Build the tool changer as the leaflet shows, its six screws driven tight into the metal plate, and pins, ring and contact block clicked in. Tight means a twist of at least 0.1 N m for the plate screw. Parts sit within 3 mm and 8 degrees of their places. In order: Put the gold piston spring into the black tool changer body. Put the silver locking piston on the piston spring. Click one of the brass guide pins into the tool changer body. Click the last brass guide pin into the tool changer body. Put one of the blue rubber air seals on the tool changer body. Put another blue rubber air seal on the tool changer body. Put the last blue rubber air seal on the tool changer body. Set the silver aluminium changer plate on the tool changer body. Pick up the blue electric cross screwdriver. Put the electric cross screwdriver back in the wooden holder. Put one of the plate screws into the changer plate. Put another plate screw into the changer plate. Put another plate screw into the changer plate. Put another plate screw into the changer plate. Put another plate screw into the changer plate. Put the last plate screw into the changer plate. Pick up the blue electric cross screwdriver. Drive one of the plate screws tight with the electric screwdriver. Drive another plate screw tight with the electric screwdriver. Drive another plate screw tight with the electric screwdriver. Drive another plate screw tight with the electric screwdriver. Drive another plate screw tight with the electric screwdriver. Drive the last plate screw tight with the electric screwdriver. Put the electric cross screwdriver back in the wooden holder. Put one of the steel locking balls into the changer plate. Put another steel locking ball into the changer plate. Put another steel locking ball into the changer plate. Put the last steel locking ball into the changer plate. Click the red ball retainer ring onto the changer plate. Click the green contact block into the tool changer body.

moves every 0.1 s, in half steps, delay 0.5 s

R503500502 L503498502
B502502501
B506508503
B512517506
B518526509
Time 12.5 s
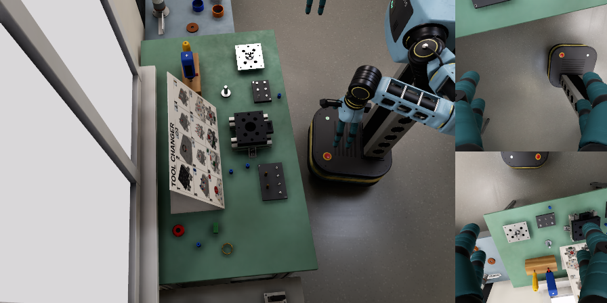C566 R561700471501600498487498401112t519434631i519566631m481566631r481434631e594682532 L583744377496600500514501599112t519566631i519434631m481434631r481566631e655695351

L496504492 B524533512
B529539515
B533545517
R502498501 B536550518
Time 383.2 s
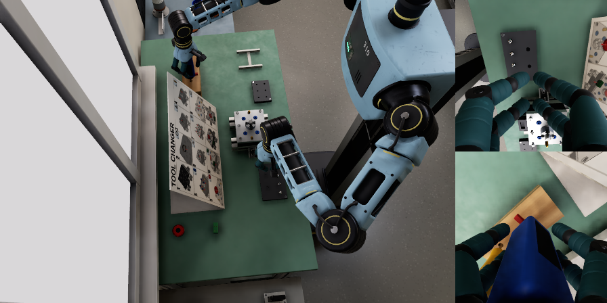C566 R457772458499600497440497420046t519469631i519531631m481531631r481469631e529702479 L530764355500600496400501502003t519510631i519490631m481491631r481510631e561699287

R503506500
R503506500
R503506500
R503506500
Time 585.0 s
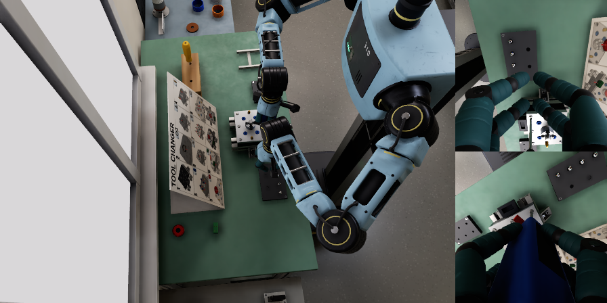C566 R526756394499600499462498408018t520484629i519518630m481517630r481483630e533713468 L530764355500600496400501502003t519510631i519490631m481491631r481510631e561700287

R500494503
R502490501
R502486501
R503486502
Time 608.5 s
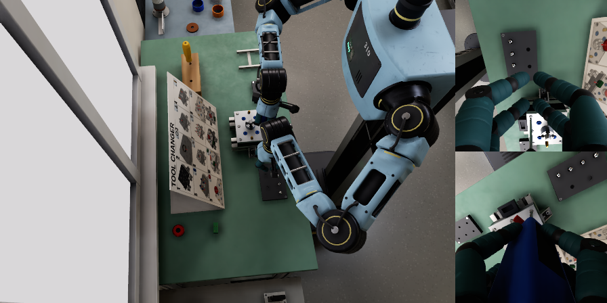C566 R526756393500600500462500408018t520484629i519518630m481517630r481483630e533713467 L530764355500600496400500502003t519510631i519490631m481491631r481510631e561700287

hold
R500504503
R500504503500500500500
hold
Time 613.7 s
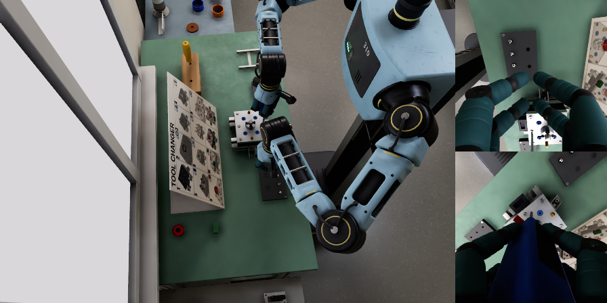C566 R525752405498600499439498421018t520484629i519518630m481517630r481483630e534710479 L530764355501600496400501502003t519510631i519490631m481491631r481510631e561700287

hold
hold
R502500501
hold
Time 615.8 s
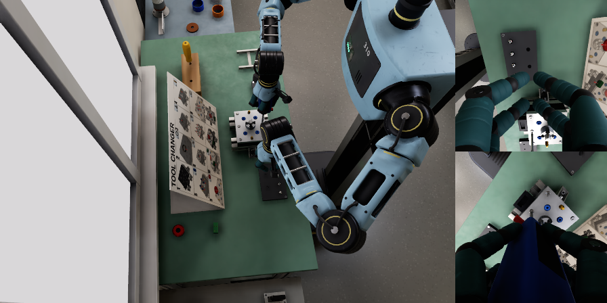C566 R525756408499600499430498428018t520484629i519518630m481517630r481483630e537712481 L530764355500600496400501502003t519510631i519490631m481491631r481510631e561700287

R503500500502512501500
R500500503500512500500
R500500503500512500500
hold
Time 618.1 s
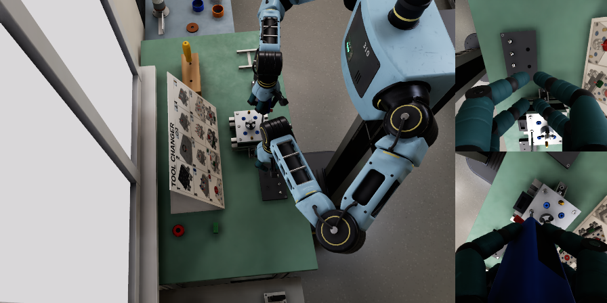C566 R525756408499600499421499439018t520484629i519518630m481517630r481483630e537713481 L530764355501600496400501502003t519510631i519490631m481491631r481510631e561700287

hold
hold
R503492500
R503484500
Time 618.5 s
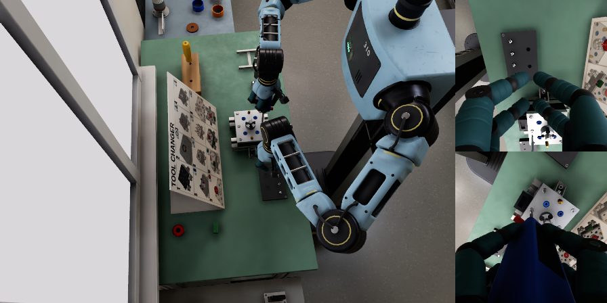C566 R525753408499600499421499439018t520484629i519518630m481517630r481483630e537712481 L530764355500600496400501502003t519510631i519490631m481491631r481510631e561700287

R501472498e485482496
R498464496500498500500e477468498
R490464490500492500500
R482472484500484500500
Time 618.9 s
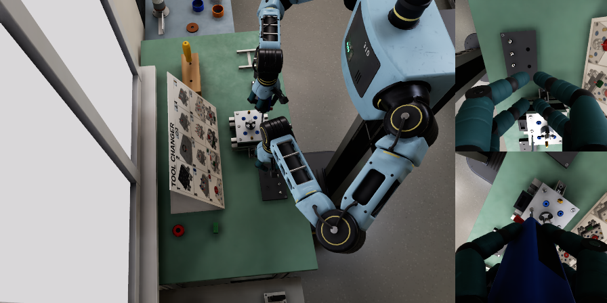C566 R525753408499600499421499439018t520484629i519518630m481517630r481483630e537712481 L530764355500600496400501502003t519510631i519490631m481491631r481510631e561700287

R476484479500472500500
R474494478500464500500
R476496479499458502500
R476496479499458502500
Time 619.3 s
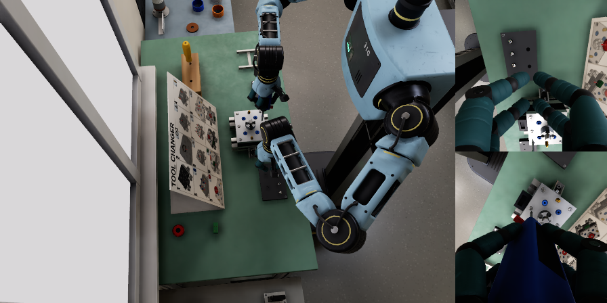C566 R524748407499600499422499438018t520484629i519518630m481517630r481483630e534708480 L530764355500600496400501502003t519510631i519490631m481491631r481510631e561699287

R476496479499458502500
R475498476500458500500
R475498476500456500500
R474498478500456500500
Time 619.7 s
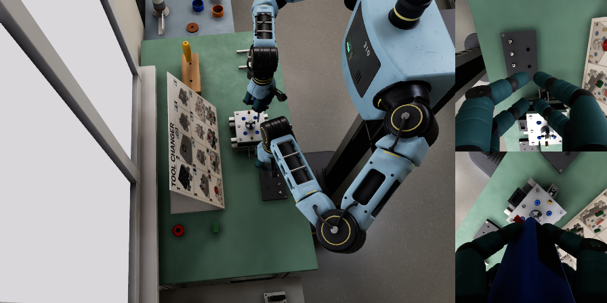C566 R519747403499600499435499424018t520484629i519518630m481517630r481483630e531706476 L530764355500600496400501502003t519510631i519490631m481491631r481510631e561699287

R476496482499456502500
R476496482499458502500
R477496480499458502500
R474496481499458502500
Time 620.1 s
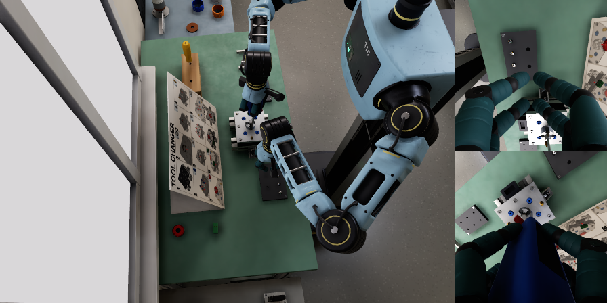C566 R514747399500600499457499410018t520484629i519518630m481517630r481483630e528703472 L530764355500600496400501502003t519510631i519490631m481491631r481510631e561699287

R476502482499456502500
R479512484499458502500
R486520489500462500500
R494526495500468500500
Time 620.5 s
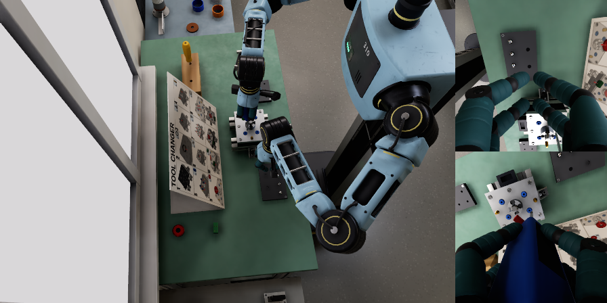C566 R509747395500600499482499402018t520484629i519518630m481517630r481483630e526701468 L530764355500600496400501502003t519510631i519490631m481491631r481510631e561699287

R498526499500478500500
R503524502
R503518502
R503512502
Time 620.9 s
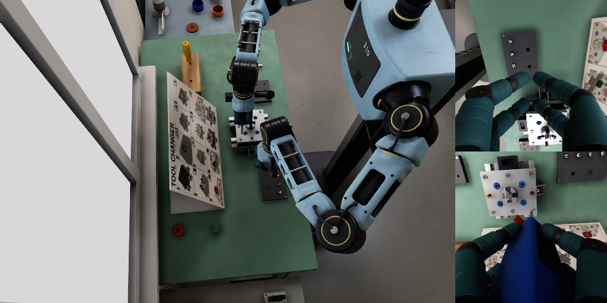C566 R505749391500600499508499400018t520484629i519518630m481517630r481483630e525700465 L530764355500600496400501502003t519510631i519490631m481491631r481510631e561699287

hold
hold
hold
hold
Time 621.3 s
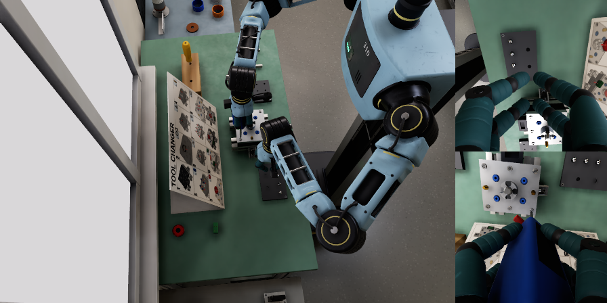C566 R504754391500600499517499402018t520484629i519518630m481517630r481483630e526701464 L530764355500600496400501502003t519510631i519490631m481491631r481510631e561699287

R502498501
R502500501
R503502500
R503502500
R502502501
R502502501
R503502502
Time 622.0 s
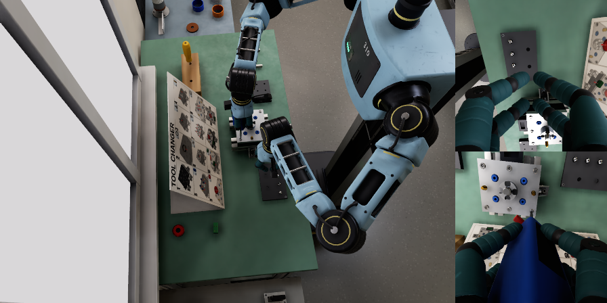C566 R504755391500600499517499401018t520484629i519518630m481517630r481483630e526702464 L530764355500600496400501502003t519510631i519490631m481491631r481510631e561699287

R503502502
hold
R502502501
R505502504499504502500
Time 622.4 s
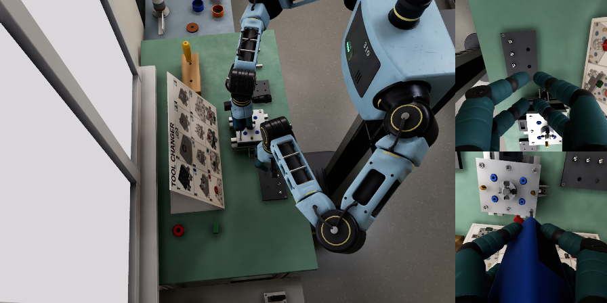C566 R504756391500600499517499401018t520484629i519518630m481517630r481483630e526702464 L530764355500600496400501502003t519510631i519490631m481491631r481510631e561699287

R502500501500508500500
R500500503498512499500
R500500503498512499500
R502502501500512500500
R502498501500498500500
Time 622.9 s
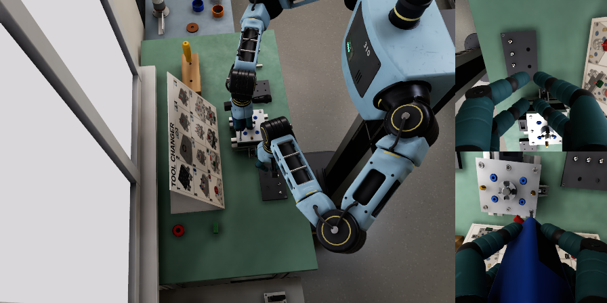C566 R504756391500600499517499401018t520484629i519518630m481517630r481483630e526702464 L530764355500600496400501502003t519510631i519490631m481491631r481510631e561699287

hold
hold
hold
hold
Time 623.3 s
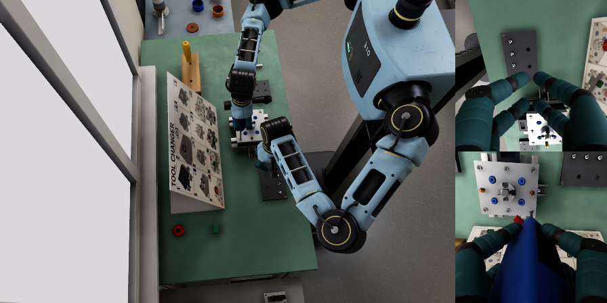C566 R504756391500600498511498401018t520484629i519518630m481517630r481483630e526703464 L530764355500600496400501502003t519510631i519490631m481491631r481510631e561699287

hold
hold
hold
hold
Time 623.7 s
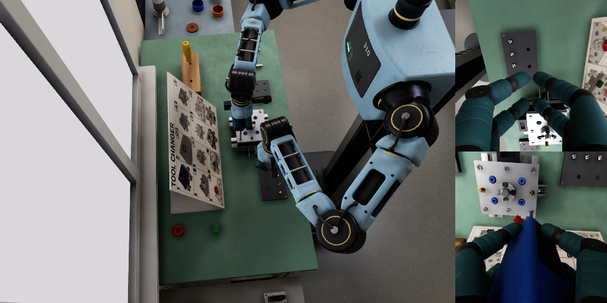C566 R504756391500600499513499401018t520484629i519518630m481517630r481483630e526702464 L530764355500600496400501502003t519510631i519490631m481491631r481510631e561699287

hold
R502494501
R502492501
R503486502
R503482502
R503480502
R504478501
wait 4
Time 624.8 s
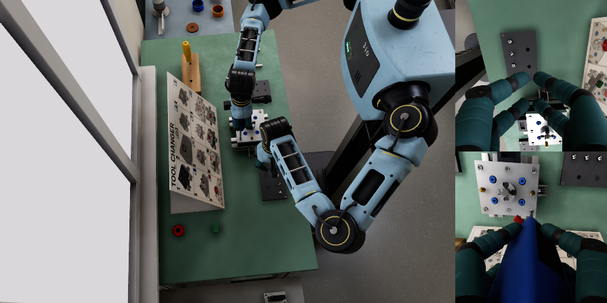C566 R504756391501600499513498401018t520484629i519518630m481517630r481483630e526702465 L530764355501600496400501502003t519510631i519490631m481491631r481510631e561700287

hold
hold
hold
hold
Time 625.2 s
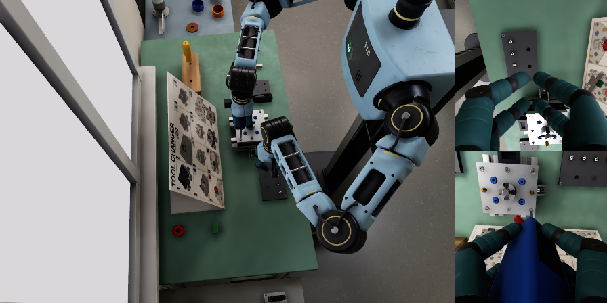C566 R505753391500600498513498401018t520484629i519518630m481517630r481483630e526702464 L531764355500600496400500502003t519510631i519490631m481491631r481510631e561699287

R505498504
hold
hold
hold
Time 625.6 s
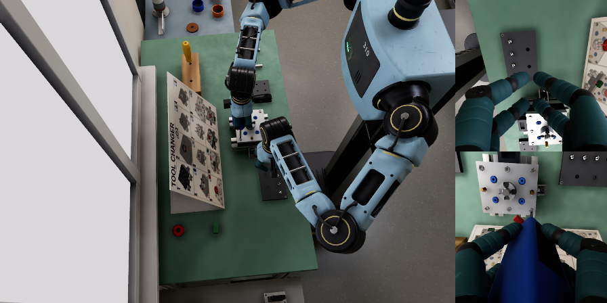C566 R504753391500600498513498401018t520484629i519518630m481517630r481483630e526702464 L530764355501600496400501502003t519510631i519490631m481491631r481510631e561699287

R501490508
R497482518
R491474538
R484472558500504500500
R477476578500514500500
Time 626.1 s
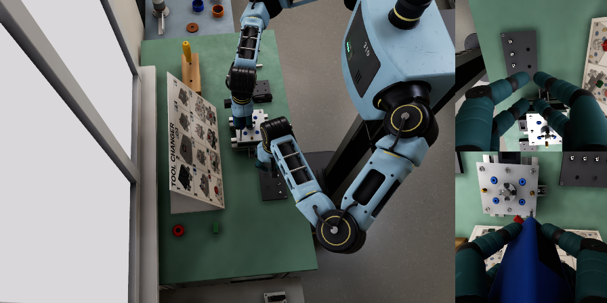C566 R504754391500600498513498401018t520484629i519518630m481517630r481483630e526702465 L530764355501600496400501502003t519510631i519490631m481491631r481510631e561699287

R472484591500526500500
R471492598500534500500
R476496599500536500500
R478498596500536500500
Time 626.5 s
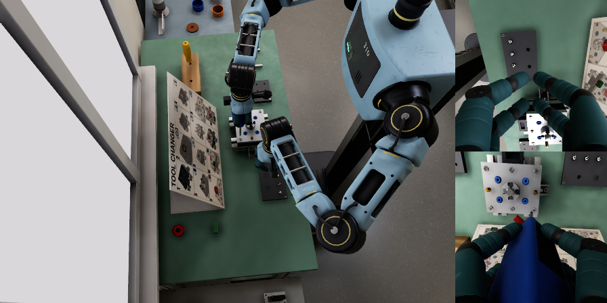C566 R503751395500600498513498401018t520484629i519518630m481517630r481483630e526700470 L530764354500600496400501502003t519510631i519490631m481491631r481510631e561699287

R479496592502536501500
R473496590503536500500
R467498590501538498500
R460500587500538500500e522484541
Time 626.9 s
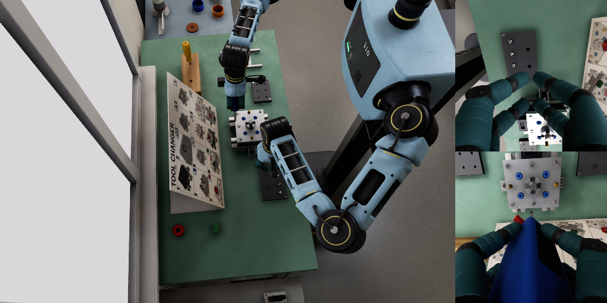C566 R498749410500600498497498400018t520484629i519518630m481517630r481483630e530699483 L530764355500600496400501502003t519510631i519490631m481491631r481510631e561699287

R452502581500538500500
R440502570502536501500
R430502563502536501500
R425502554502536501500
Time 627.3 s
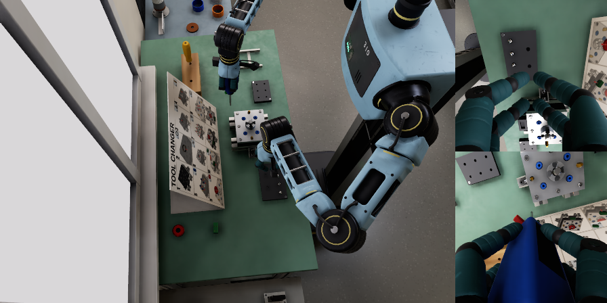C566 R494749427499600498476498403018t520484629i519518630m481517630r481483630e535698493 L530764355500600496400501502003t519510631i519490631m481491631r481510631e561699287

R420502547502536501500
R418506543502536501500
R418508543500532503500
R422512541500522503500
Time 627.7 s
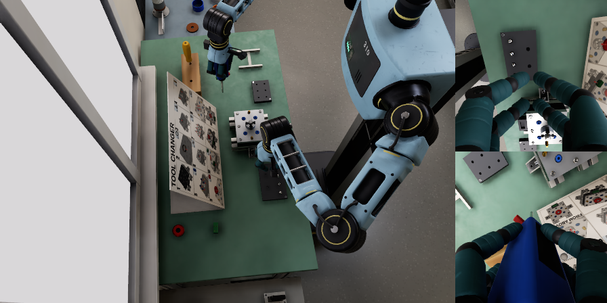C566 R485749441499600498454498411018t520484629i519518630m481517630r481483630e537696497 L530764355500600496400501502003t519510631i519490631m481491631r481510631e561699287

R431514538
R448516529
R464518521
R482516514
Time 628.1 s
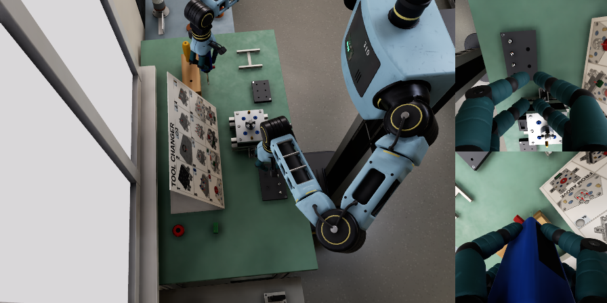C566 R471751450500600499436499423018t520484629i519518630m481517630r481483630e533695492 L530764355500600496400501502003t519510631i519490631m481491631r481510631e561699287

R492512507
R500506503
hold
R503498500
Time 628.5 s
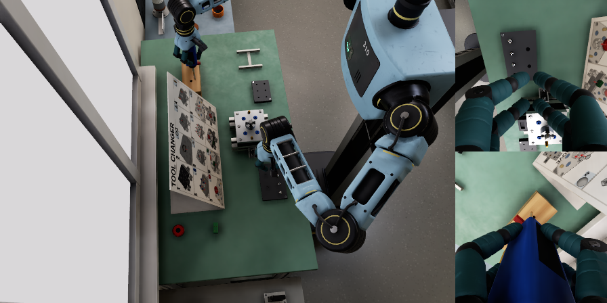C566 R459754457499600499431499428018t520484629i519518630m481517630r481483630e530695486 L530764355500600496400501502003t519510631i519490631m481491631r481510631e561699287

hold
hold
hold
R501496498
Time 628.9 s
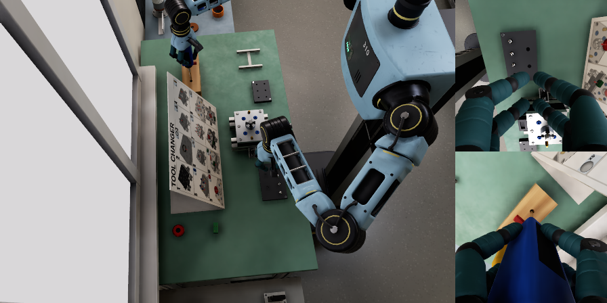C566 R457757458499600499431498428018t520484629i519518630m481517630r481483630e529696485 L530764355500600496400501502003t519510631i519490631m481491631r481510631e561699287

hold
R501500498
R503504500
R503508500
R504510501
R503508500
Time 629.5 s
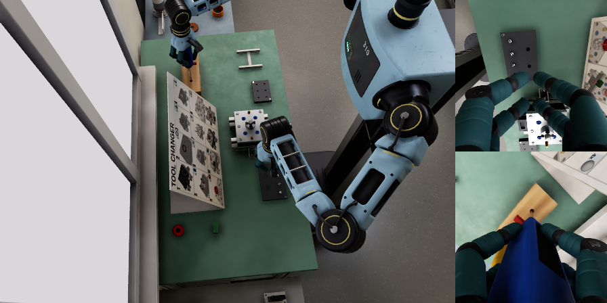C566 R457757458499600499431498428018t520484629i519518630m481517630r481483630e529696484 L530764355500600496400501502003t519510631i519490631m481491631r481510631e561699287

R503508500
R504506501
R504508501
R504508501
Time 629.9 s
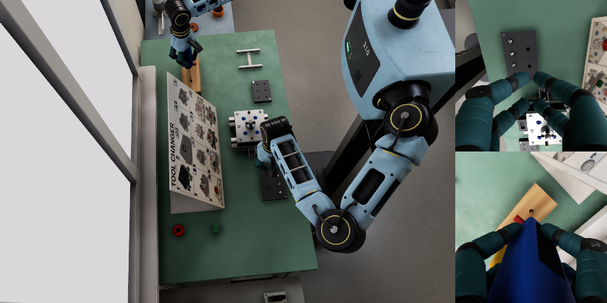C566 R457758458499600499431498428018t520484629i519518630m481517630r481483630e529696484 L530764355500600496400501502003t519510631i519490631m481491631r481510631e561699287

R504508501
R503508502
R503508502
R504508501
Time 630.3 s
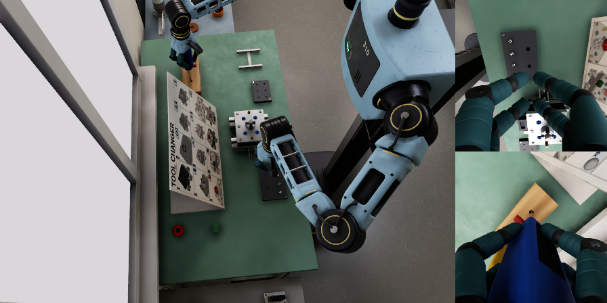C566 R457760458499600499431498428018t520484629i519518630m481517630r481483630e529697483 L530764355500600496400501502003t519510631i519490631m481491631r481510631e561699287

R503508500
R503508500
R503510500
R504510501
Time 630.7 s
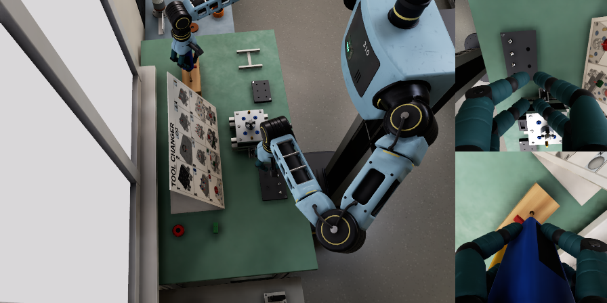C566 R457762459499600499431498428018t520484629i519518630m481517630r481483630e529698483 L530764355500600496400501502003t519510631i519490631m481491631r481510631e561699287

R503508502
R503508502
R502508501
R503510500
